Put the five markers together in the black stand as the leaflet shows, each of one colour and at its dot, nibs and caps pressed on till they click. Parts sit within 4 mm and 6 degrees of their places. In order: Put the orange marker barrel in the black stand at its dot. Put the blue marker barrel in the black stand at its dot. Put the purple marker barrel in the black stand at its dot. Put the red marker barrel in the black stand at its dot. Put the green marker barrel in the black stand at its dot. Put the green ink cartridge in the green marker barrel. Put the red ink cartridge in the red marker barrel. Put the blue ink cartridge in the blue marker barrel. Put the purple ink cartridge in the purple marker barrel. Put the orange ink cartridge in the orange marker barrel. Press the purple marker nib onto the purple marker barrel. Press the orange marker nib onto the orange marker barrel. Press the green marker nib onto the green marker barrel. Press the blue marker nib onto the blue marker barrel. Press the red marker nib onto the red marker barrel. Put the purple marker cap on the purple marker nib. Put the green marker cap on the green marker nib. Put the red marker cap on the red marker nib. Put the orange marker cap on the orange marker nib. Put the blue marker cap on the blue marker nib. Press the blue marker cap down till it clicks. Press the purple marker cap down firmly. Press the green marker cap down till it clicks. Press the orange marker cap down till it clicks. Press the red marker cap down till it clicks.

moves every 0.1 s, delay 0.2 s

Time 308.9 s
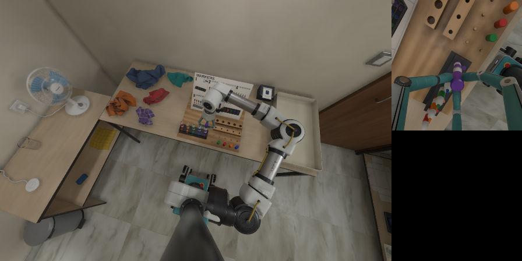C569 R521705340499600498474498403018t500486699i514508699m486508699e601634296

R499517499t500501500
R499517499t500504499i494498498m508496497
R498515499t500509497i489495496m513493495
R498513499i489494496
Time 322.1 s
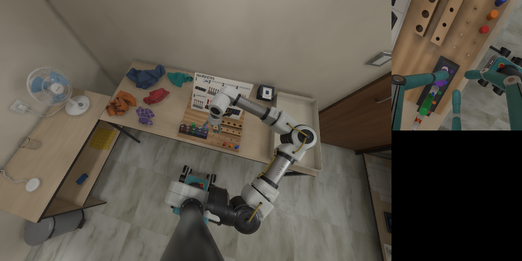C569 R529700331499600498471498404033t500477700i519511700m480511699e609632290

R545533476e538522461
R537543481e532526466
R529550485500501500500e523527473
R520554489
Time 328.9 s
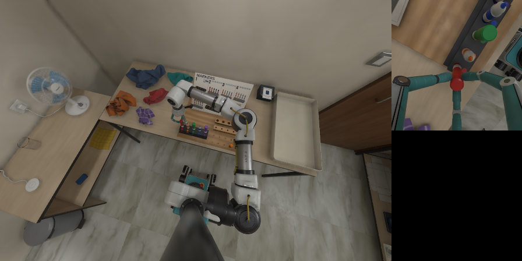C569 R477714351500600497474497403020t500484699i514508699m486508700e558638312

R499498499i502501501m497502501
Ri501500501m498501501
R499492499
R499484499
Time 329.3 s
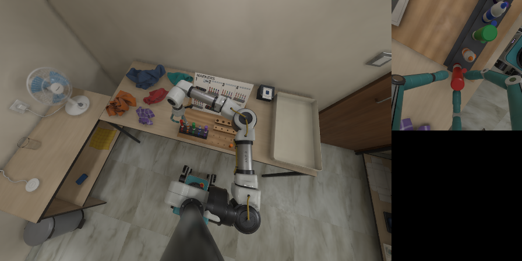C569 R477714351500600497474497404033t500477699i520512699m481511699e558638312

R506474496
R516466491500501500500
R532466484
R546472479
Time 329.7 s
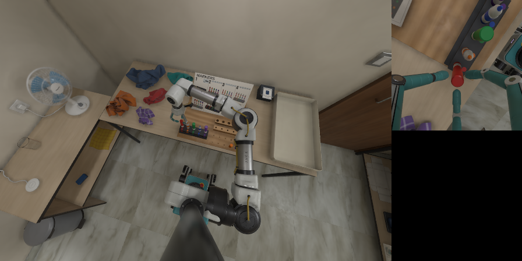C569 R477711351500600498474498404033t500477699i520512699m480511699e558636311

R557484476500501500500
R562492475
R563498475499501500500
R562499474
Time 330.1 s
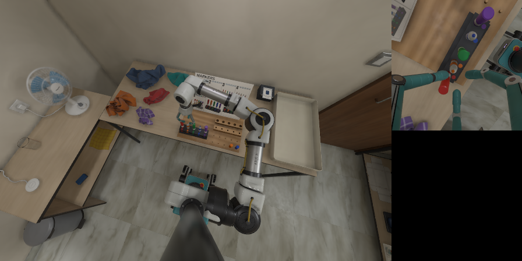C569 R492700345499600498473498404033t500477699i520512699m480511699e575630307

R561500474499501499500
R560501475499501499500
R559502475
R560503474499501499500
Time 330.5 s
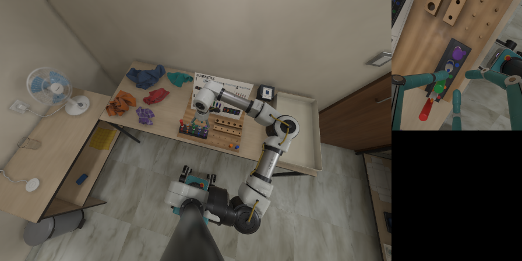C569 R512699337499600498472498404033t500477699i520512699m480511699e596631298

R560506473e551506456
R560510473499501499500
R558516474
R556523475499501500500
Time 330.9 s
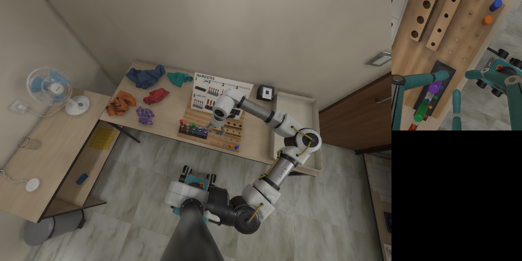C569 R536701327499600498471498404033t500477699i520512699m480511699e615633284

R552530477
R546538479500501499500
R537547483500501499500
R528554487
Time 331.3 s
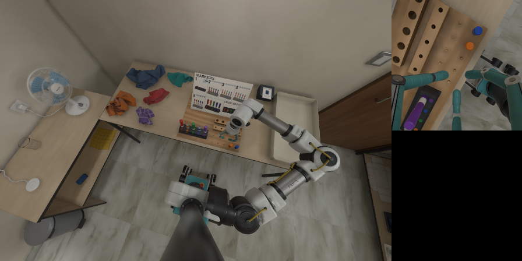C569 R554707320499600498470497405033t500477699i520512699m480511699e631639267

R518555492500501499500e511523481
R509552495500501499500e505520491
R502542498e502516498
R499530499500501500500
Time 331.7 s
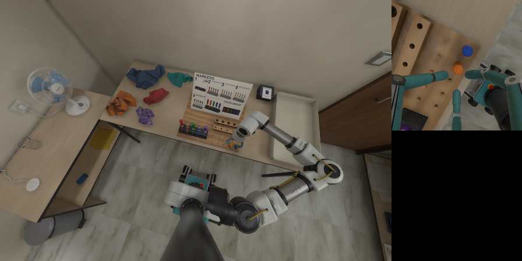C569 R567724314499600497469497405033t500477699i520512699m480511699e637649257

R498518500
R498508500
R498502499
hold
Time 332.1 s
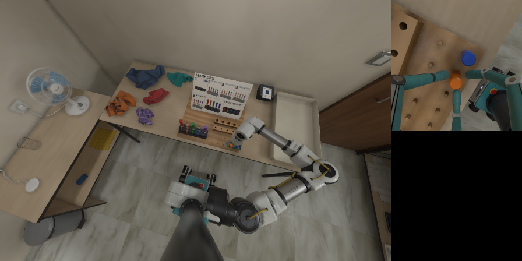C569 R569738313499600497468497405033t500477699i520512699m480511699e637653256

hold
Rt500504500i496498500m504498500
hold
Rt500504500i496498500m504498500
Rt500501500i500499500m501499500
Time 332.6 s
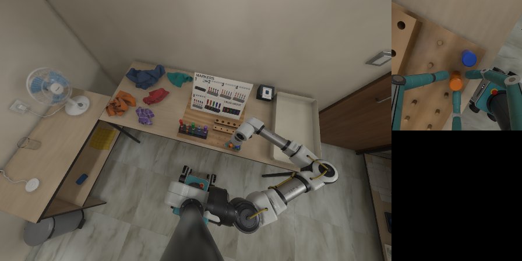C569 R569740313499600497467497405031t500478699i519511699m481511699e637653257

Rt500509497i490494496m511494496
Rt500502500i499499500m502499500
R499494500t500504499i494497498m507496498
R499486500t500513495i482490493m518489492
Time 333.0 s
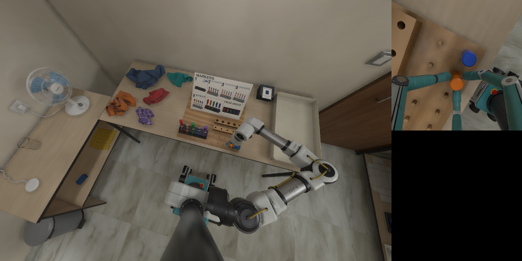C569 R569740313499600497467497405020t500484699i514508698m486508699e637653257

R498473501t500522491i472484487m528484486
R496459501t500518493i476487489m525485488
R492447502i476488490
R488441505500499500500t500516495e495475506
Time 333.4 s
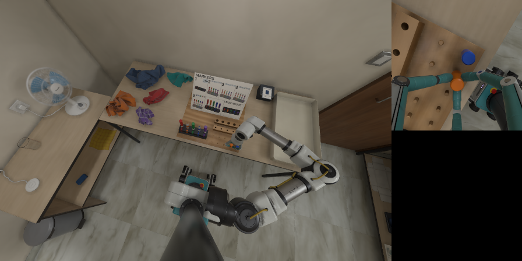C569 R569736313499600498467497406016t500486697i513507698m487508698e637652256

R480441508e490471514
R470444512e483471525
R459450514500499500500i477489491m523486490
R451458518499498500500t500515495i478490491m522486490
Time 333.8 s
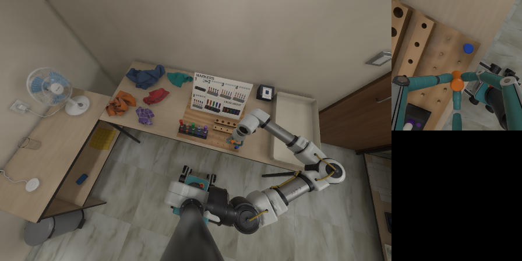C569 R565717315499600498468498405016t500486698i513507698m487508699e635643259

R445467521
R441475523i479490492m521487491
R439483525500499500500t500514495i480491492
R439490526
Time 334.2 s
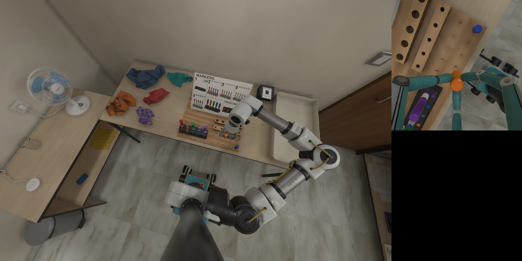C569 R550702322499600497470497405016t500486698i512507698m487507699e625635274

R440495526501499500500
R440498526501499500500m522487490e451494536
R439499525e450494532
R438500526501499500500
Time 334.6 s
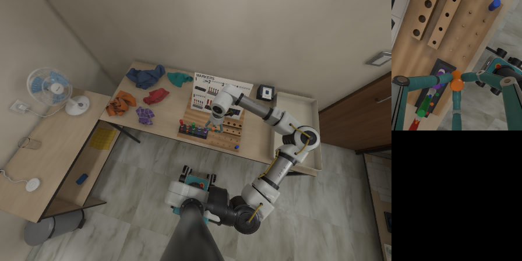C569 R529697331500600497471497404016t500486698i512507698m487508699e608631290

R438501526
R439503525501498500500
R444506522
R452510518
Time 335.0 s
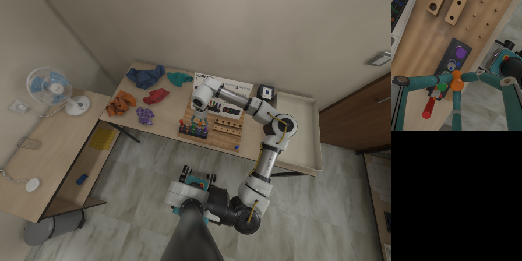C569 R508697340500600497472497404016t500486698i512507698m487508699e588629302

R465514513501499501500
R479515508
R490512504i479491492m523486490
R496506501
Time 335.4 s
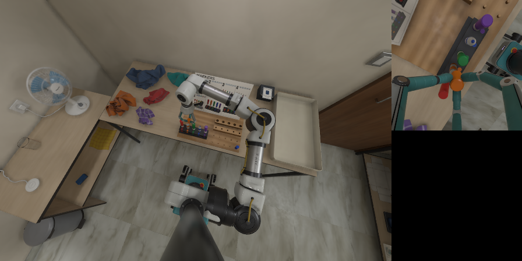C569 R491701347500600497473497404016t500486698i512507698m487508699e571631308

hold
R499500499
Rt500513496m522487490
hold
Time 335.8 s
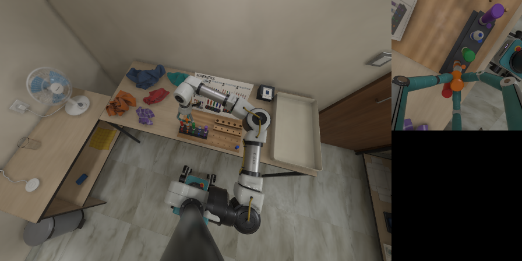C569 R488704348499600497474497404016t500486698i512507698m487508699e569633309

R499501498
R499504497
R499508497i481492493
R499513499
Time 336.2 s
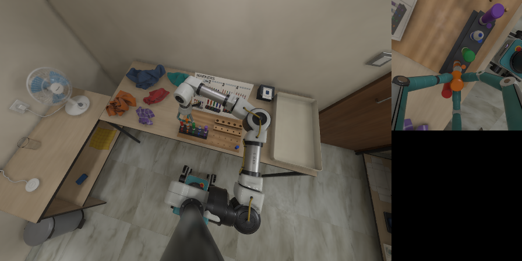C569 R488704348499600497474497404016t500486698i512507698m487507699e569633309

R499516500
R500517500
R500515500
R500513500
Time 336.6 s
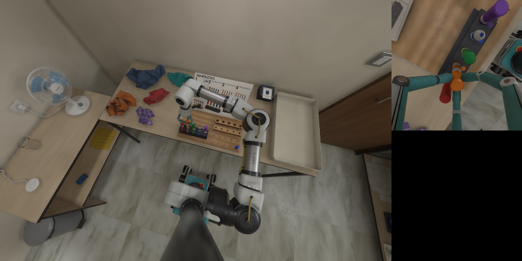C569 R488709348499600497474497404017t500486698i512507698m487507699e570635309

R499509500
Rt499512496m521488490
R499501499
hold
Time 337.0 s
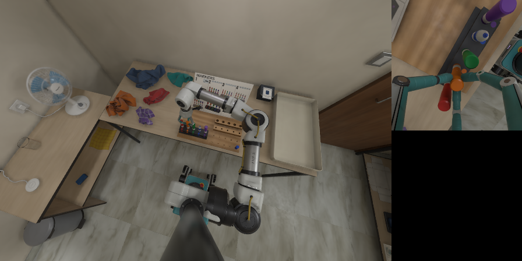C569 R489714348499600497474497404017t500486698i512507698m487507699e570638310

Rt499513496i480491492m523487490
hold
Rt500507498i489495496m512493495
Rt500500499i500500501m500500501
Rt500499500i501501500m499500500
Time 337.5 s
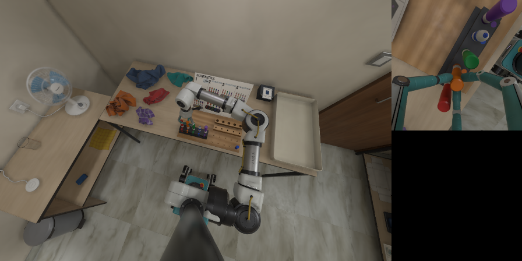C569 R489714348499600497474497404017t500486698i512507698m487508698e570638310

Rt500499500i501501500m499501500
Rt500498500i501501499m499501499
Rt500497500i502501500m498501500
Ri502501500m498501500
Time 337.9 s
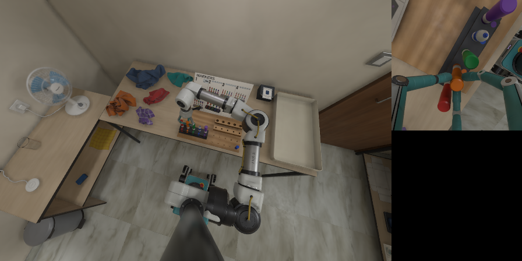C569 R489714348499600497474497404021t500484698i514508699m485509699e570638310

Ri503501500m498501500
Rt500498501i503502501m498501501
R499498499t500497501m498501501
R499493499i502501501
R499484498
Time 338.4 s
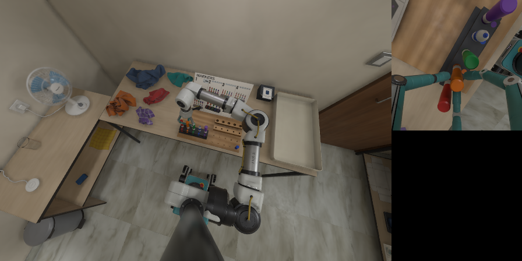C569 R489714348499600497474497404029t500480699i518511699m482511699e570638310

R503473496t500499501
R512462493
R526463487
R543473480
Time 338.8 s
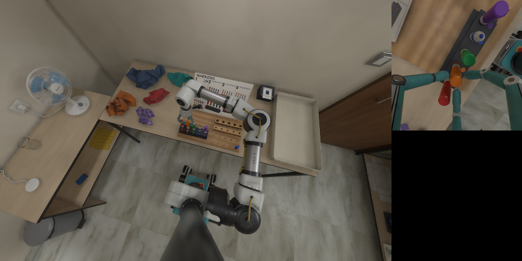C569 R490708347499600497474497404032t500477700i519511699m481511700e571635309

R555487476
R561495475
R562498476
R561499476
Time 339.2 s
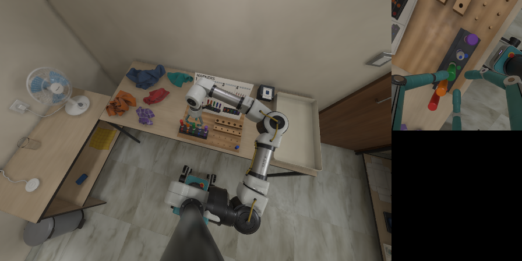C569 R505699341499600498474498404032t500477700i519511699m481511700e585630304

R561500477e554504465
R561501476e553505461
R561501475e551505457
R561501472e550506452
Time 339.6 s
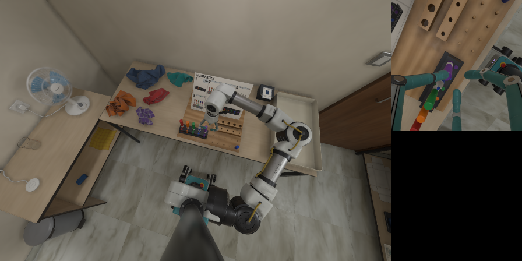C569 R524699334499600498474498403032t500477700i519511699m481511700e605631293

R560503472e547510450
R559508472e544515448
R557516474e539518448
R555523476e535520447
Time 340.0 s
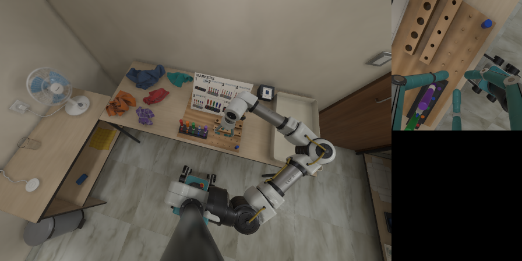C569 R549700323499600498474498404032t500477700i519511699m481511700e623633276

R551531478e530523449
R546540479e525525452
R539549483e520526458
R529556487e514525468
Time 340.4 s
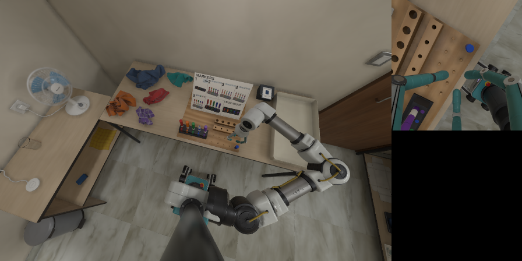C569 R569710316499600498474498404032t500477700i519511699m481511700e636640258

R519557491
R509552494
R504542497
R501530498
